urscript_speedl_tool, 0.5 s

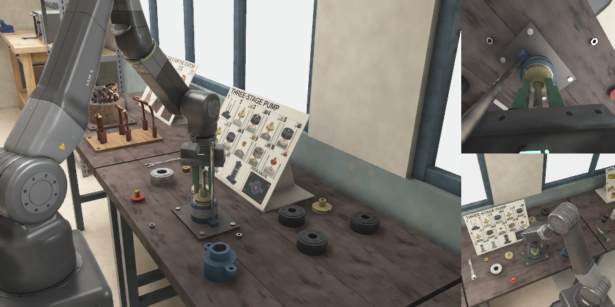R -70 509 1030, 0 100 -1, -99 0 11, 27. Base. Camera 606, 0 37 93, 100 0 0

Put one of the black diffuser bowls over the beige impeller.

speedl(in_tool([0.000, -0.001, -0.027, 0.00, -0.01, 0.00]), a=5)
rq_move(168)
set_base([0.000, 0.000, 0.000])
